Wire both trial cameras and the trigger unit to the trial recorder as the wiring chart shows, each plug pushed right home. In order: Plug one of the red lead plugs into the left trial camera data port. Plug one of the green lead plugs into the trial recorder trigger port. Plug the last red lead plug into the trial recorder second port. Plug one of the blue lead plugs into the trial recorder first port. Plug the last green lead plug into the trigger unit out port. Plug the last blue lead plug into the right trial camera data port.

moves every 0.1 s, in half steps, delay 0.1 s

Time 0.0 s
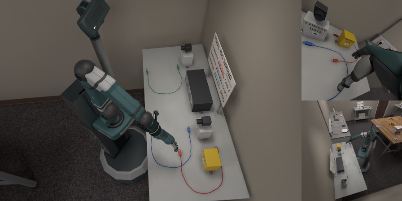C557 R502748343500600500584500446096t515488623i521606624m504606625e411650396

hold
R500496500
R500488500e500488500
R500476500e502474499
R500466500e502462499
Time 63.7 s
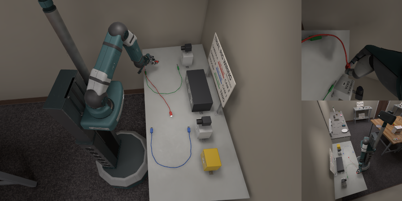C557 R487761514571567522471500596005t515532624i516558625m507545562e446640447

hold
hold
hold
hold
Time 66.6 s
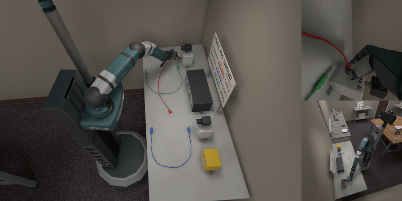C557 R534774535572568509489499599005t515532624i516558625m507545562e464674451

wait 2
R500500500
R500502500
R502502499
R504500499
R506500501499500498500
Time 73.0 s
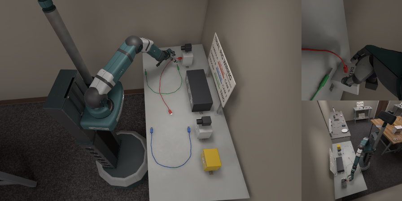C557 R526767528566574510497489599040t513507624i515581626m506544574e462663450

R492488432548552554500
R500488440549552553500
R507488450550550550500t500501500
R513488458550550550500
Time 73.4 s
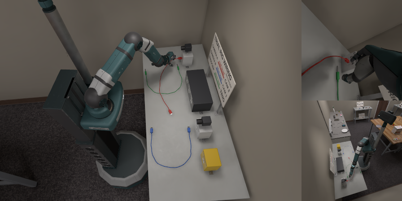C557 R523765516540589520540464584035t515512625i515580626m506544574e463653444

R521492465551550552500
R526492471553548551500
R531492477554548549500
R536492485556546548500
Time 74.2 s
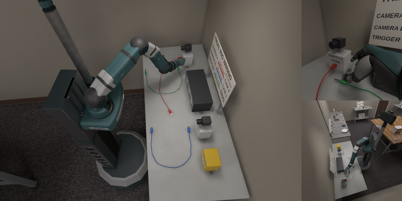C557 R535761511508570571598480508034t515513624i515580626m506544574e470655438

R536498508533522525500
R525498504522514516500
R513498500510508507500
hold
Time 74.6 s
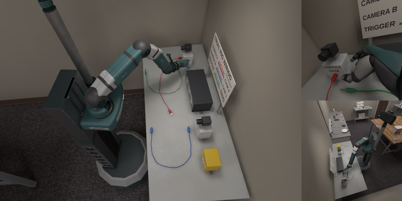C557 R541760513509555583600497491034t515513624i515580626m506544574e473660439

hold
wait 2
R492520499500500500500t500504500i500495500
R483542498501500502500
R473566497501498502500t500504500i500495500
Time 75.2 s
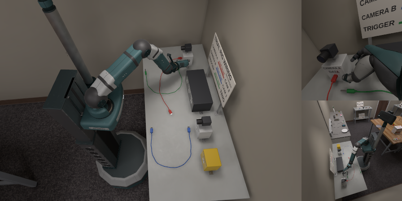C557 R541761513509555583600497491033t515514625i515580626m506544574e473661439

R469578498501498502500t500504500i500494500
R470584503502498503500t500504500i500494500
R478576507504498502500t500504500i500494500
R487560510t500504500i500494500
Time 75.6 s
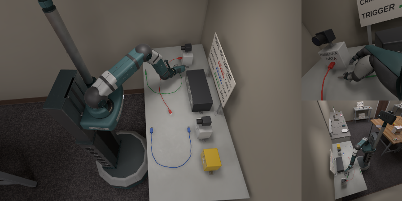C557 R535776513507554584600499492024t515519625i516572626m506544574e474672442

R497540510t500505500i500494500
R500518507t500505500i500494500
Rt500505500i500494500
R500500500t500505500i500493500
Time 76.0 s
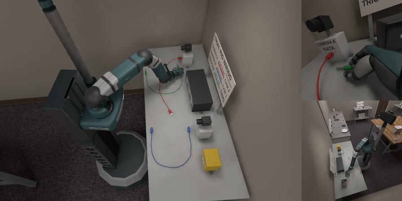C557 R534785515506553585600500493015t515524625i516566626m506544574e474681444

Rt500505500i500493500
Rt500505500i501493500
Rt500505500i501493500
Rt499506500i501493499
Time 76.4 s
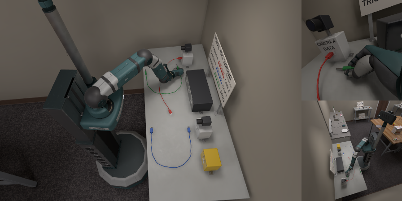C557 R534785515506553585600500493006t516530625i516558626m506544574e474681444

R499502498t499503499i500495498
Rt500507497i501492496m500500498
Rt500510496i501490496m500500497
Rt500512496i502489496
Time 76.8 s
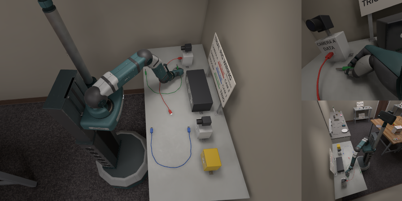C557 R534786515506553585600500493004t516530625i516555626m506544574e474681444

Ri502490497m500500497
Rm500500497
Rt500511497m500500497
R502498499t500513496i502487495m501500497
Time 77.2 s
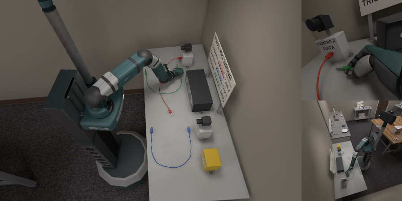C557 R533786515506553585600500493003t516531624i517555626m506544570e474681444

R500482497501502502500t500516496i502485494m501500497
R499462488504504505500t500516495m500500497
R493444460510514517500t501517495i502484494m500500497
R489438428520524530500t503517495m500500497
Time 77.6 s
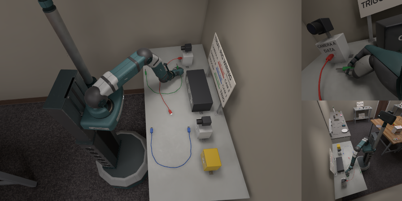C557 R534782514506552585600501492003t515531624i516554626m507544566e474678443

R485442406524532539500
R484452398527536543500
R482462392531542545500
R482470389531544545500
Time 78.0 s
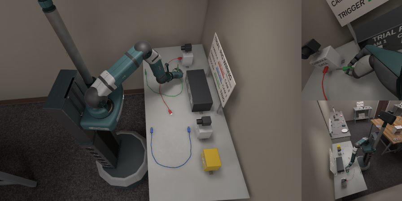C557 R531770497513541590592528474002t515532624i516554626m507544563e474660437

R481480387532546543500
R480488385532548543500
R480498385531552542500
R481504384533552541500
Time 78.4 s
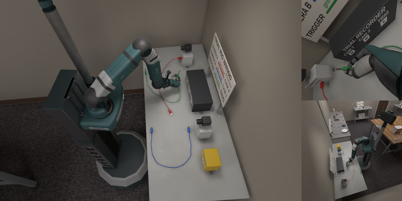C557 R528765474532527591567561458002t515532624i516554626m507544563e475649428

R483512386530554537500
R481520387532556536500
R481528390531556535500
R481536394528554531500
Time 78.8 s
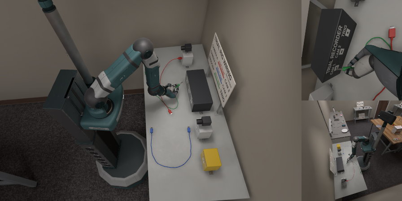C557 R525767450558521579530584456002t515532624i516554626m507544563e477645420

R485540406525550527500
R489538418519544523500t501517495i503482493m500501499
R493530440514532515500
R496518461509520508500
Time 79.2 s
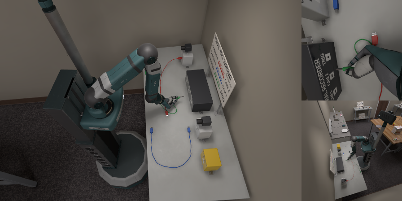C557 R523774431579522558498594467003t515531624i516554626m507544563e482648414

R497510480504510505500
hold
R500500497
hold
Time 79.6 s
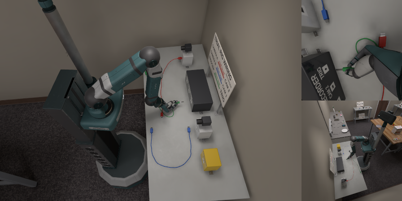C557 R522777425583523551491595471003t514531625i516553626m507545562e484650412

hold
hold
R516498501500502503500
R533496501499502506500
R546496501498504507500
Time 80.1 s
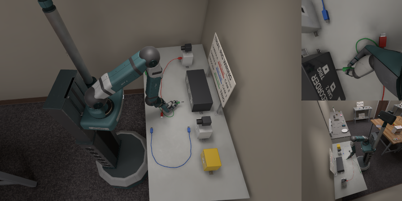C557 R523777425583524551490595471003t514531625i516553626m507545562e484649411

R548496501496504508500
R540496500498502507500
R527496500498502504500
R513498500500502503500
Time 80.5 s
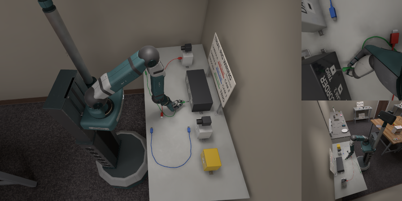C557 R532776426583529548485594469003t514531625i516553626m507545562e483647409

hold
hold
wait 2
R500500500498500501500
R500498500498500504500
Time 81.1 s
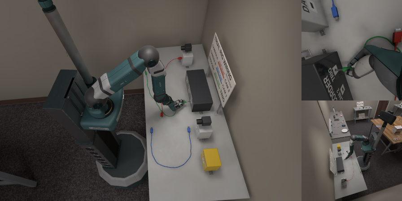C557 R534776426583530548483594469003t513531625i517553626m507545562e483646409

R502498499
R504498499500502503500
R507500500
R507500500
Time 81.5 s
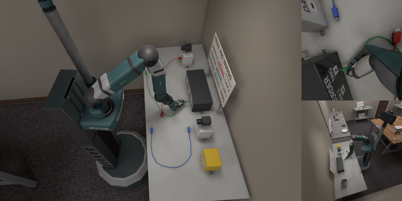C557 R534776426582532547481593469003t513531625i517553626m507545562e483646409

R507500500
R510500500
R513500500
R512500499
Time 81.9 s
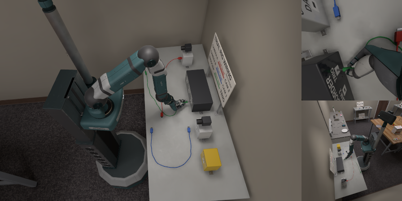C557 R536776426582532547481593469003t513531625i517553626m507545562e483646408

R510500500
R510498500
R511498502
hold
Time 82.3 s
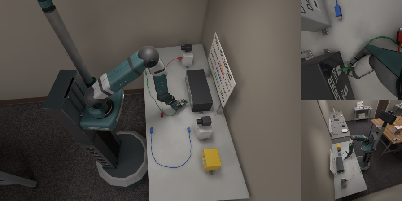C557 R538776426582533547481593468003t512531624i516553626m507545562e483646408

hold
R504500499
hold
hold
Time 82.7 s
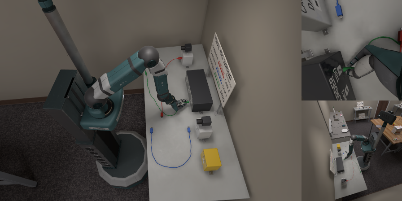C557 R538776426582533547481593469003t513531624i516553626m507545562e483646408

hold
Rt504516495i503485494m500500501
Rt503507498i500497498m500499505
R501498502t502497499i498512500m500497508
R501496504t502493500i498517500m500499507
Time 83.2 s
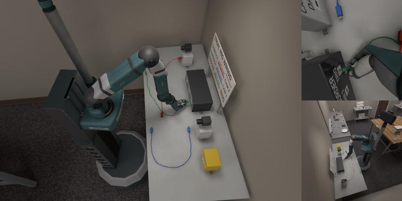C557 R538776426582533547481593469003t513531624i518554626m507545564e483646408

R499496506t502492500i498515499m500501505
R499498506t501495500i499507499m499501504
R500498503
Ri500499500
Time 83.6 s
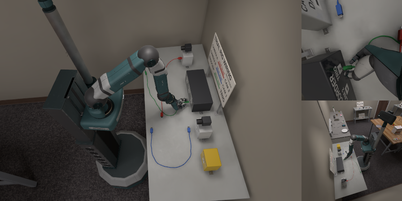C557 R538776427582532547481593469017t515524624i515570625m507544572e483646409

R500500500m500500501
Rt500500501
hold
Rm500500501
Rt500505500i500496500
R498502501t500506500
Rt500506499i500496500
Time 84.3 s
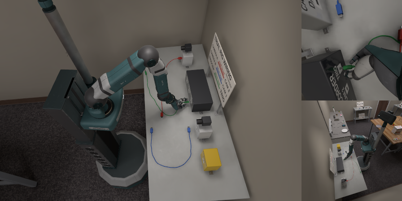C557 R538776427582532547481593469016t515525625i515569625m506543574e483646409

Rt500505500i500496500
Rt500504500i500496500
Rt500503500i500496500
Rt500504500i500496500
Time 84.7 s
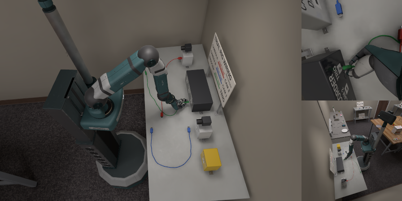C557 R538776427582532547481593469006t515532624i515564625m506543574e483646409

Rt500505500i500496500
Rt500499500i501496500
Rt500504499
Rt501513496i502489496m500500498
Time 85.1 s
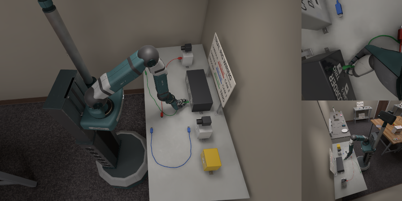C557 R538776427582532547481593469003t515534625i516560626m506543574e483646409

Rt502520493i503482493m500500497
Rt502522492i503481492m500500497
Rm500500497
R499498498m500500497
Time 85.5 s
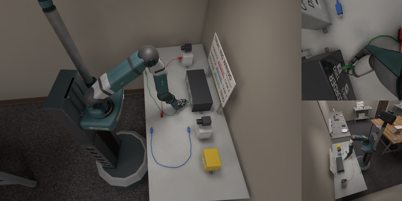C557 R538776427582532547481593469001t515535624i517559625m506544572e483646409

R502498499m500500497
R504498499m500500497
hold
Rm500500497
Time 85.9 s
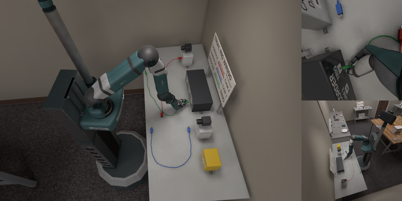C557 R538776427582533547481593469001t514536624i516559625m506544568e483646409

hold
Rm500500497
hold
hold
Rt504529487i504473487m500501499
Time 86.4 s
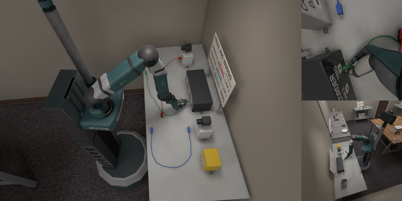C557 R539775427582533547481593469001t514536624i516559625m506544564e483646409

Rt505533484i506469484m500501499
R503500500i505469483
R503500500t505533484
R508500501i506468483
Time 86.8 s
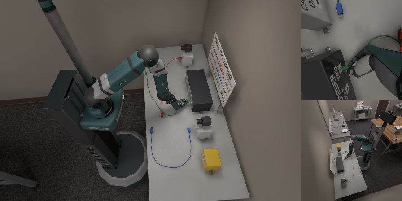C557 R539775427582533547481593469000t513537624i516558625m506545563e483646409

R513500500
R516500501
R517498502
R520498503
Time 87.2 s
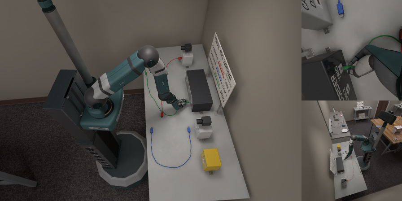C557 R540776427582533547480593469000t511537624i516558625m506545563e483646408

R524500502
R527500503
R527500503
R530500503
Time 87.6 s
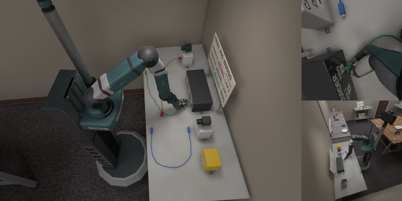C557 R541776427582533547480593468000t508537623i516558625m506545563e483646408

R531500505500500497500
R531500505
hold
hold
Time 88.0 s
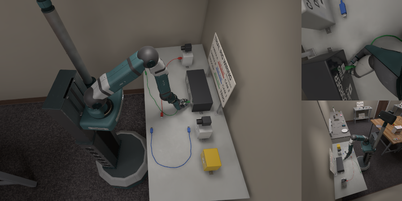C557 R543775427582533546480593468000t506538622i516557625m506545563e483646408

hold
hold
hold
R516500505
R518500504500500500500
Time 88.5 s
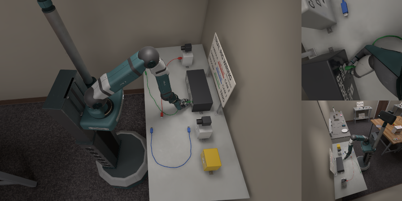C557 R543775427582533546480593468000t505538623i517557624m506545563e484647408

R521500505
R521500505
R521500505
R524500505
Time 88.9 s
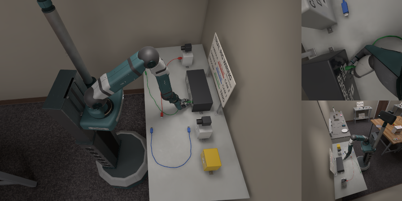C557 R544776427582534546480593468000t505538623i517557624m506545563e484647408

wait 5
R521500505t507517495i502484494
R519500506500500500500t501500500i500499500
R516500505t500498500i500502500
R514500505t501496500i500504500
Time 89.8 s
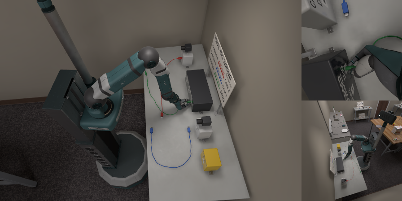C557 R544775427582534546479592468000t504538623i516557625m506545563e484646408

Rt504487501i500510500m500500502
R500498500t508474501i500525500m500499505
R497500500t508476501i500523500m500499504
R496500501t510478501i499511500m500499507
